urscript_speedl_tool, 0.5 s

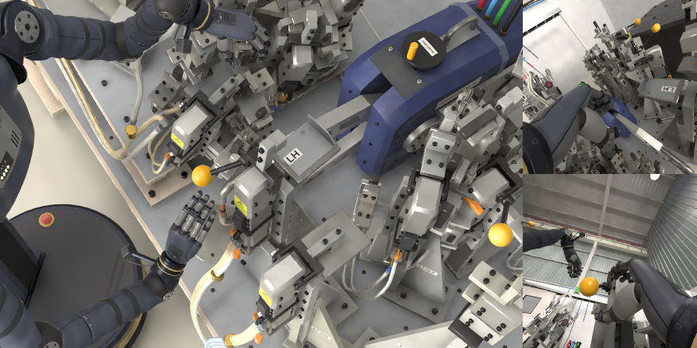R -98 1534 649, 54 -14 83, 3 -98 -19, 76, tips 15 1 124, 21 92 125, 4 93 125, -12 93 121, -28 94 107. L 0 1364 909, 24 97 -9, -97 24 -7, 36, tips 15 -21 124, 21 -72 125, 4 -73 125, -13 -73 121, -28 -75 110. Camera 2157, 2 91 42, 100 -2 0

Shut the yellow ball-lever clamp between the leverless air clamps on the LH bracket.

speedl(in_tool([0.035, 0.002, 0.006, -0.22, 0.10, -0.09]), a=5) # right
rq_move(53) # right
set_thumb([0.000, 0.000, 0.000]) # right
set_index([0.000, 0.000, 0.000]) # right
set_middle([0.000, 0.000, 0.000]) # right
set_ring([0.000, 0.000, 0.000]) # right
set_little([0.000, 0.000, 0.000]) # right
speedl(in_tool([-0.023, 0.083, -0.039, 0.11, 0.03, 0.17]), a=5) # left
rq_move(158) # left
set_thumb([0.000, 0.000, 0.000]) # left
set_index([0.000, 0.000, 0.000]) # left
set_middle([0.000, 0.000, 0.000]) # left
set_ring([0.000, 0.000, 0.000]) # left
set_little([0.000, 0.000, 0.000]) # left
